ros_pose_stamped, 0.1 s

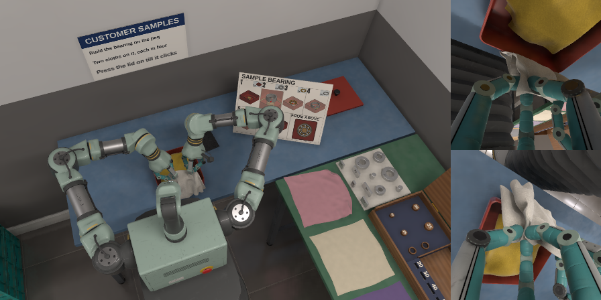R 368 -140 147, -25 24 -94, 5 97 23, 4, tips 0 -12 144, 8 2 142, -8 6 143. L 368 -57 147, -24 -31 -92, 88 -46 -7, 2, tips 0 11 143, 7 -3 143, -9 -4 143. Base. Camera -429 11 1560, 50 -19 -84, -34 -94 1
right_pose: {position: {x: 0.3685, y: -0.1400, z: 0.1470}, orientation: {x: -0.010, y: -0.984, z: -0.119, w: 0.130}}
right_gripper: {position: 0.0044}
right_thumb: {thumb_x: 0.0000, thumb_y: -0.0121, thumb_z: 0.1444}
right_index: {index_x: 0.0078, index_y: 0.0025, index_z: 0.1423}
right_middle: {middle_x: -0.0084, middle_y: 0.0059, middle_z: 0.1435}
left_pose: {position: {x: 0.3677, y: -0.0575, z: 0.1473}, orientation: {x: 0.835, y: 0.513, z: -0.186, w: 0.071}}
left_gripper: {position: 0.0024}
left_thumb: {thumb_x: 0.0000, thumb_y: 0.0105, thumb_z: 0.1433}
left_index: {index_x: 0.0069, index_y: -0.0033, index_z: 0.1427}
left_middle: {middle_x: -0.0087, middle_y: -0.0038, middle_z: 0.1433}
base: {forward: 0.0000, left: 0.0000, turn_left: 0.000}

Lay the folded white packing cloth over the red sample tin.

right_pose: {position: {x: 0.3926, y: -0.1398, z: 0.1377}, orientation: {x: -0.010, y: -0.984, z: -0.120, w: 0.130}}
right_gripper: {position: 0.0000}
right_thumb: {thumb_x: 0.0000, thumb_y: 0.0016, thumb_z: 0.1369}
right_index: {index_x: -0.0093, index_y: -0.0048, index_z: 0.1313}
right_middle: {middle_x: 0.0093, middle_y: -0.0055, middle_z: 0.1312}
left_pose: {position: {x: 0.3915, y: -0.0573, z: 0.1381}, orientation: {x: 0.834, y: 0.513, z: -0.189, w: 0.069}}
left_gripper: {position: 0.0000}
left_thumb: {thumb_x: 0.0000, thumb_y: -0.0017, thumb_z: 0.1364}
left_index: {index_x: -0.0086, index_y: 0.0048, index_z: 0.1317}
left_middle: {middle_x: 0.0086, middle_y: 0.0049, middle_z: 0.1313}
base: {forward: -0.0001, left: -0.0002, turn_left: 0.000}
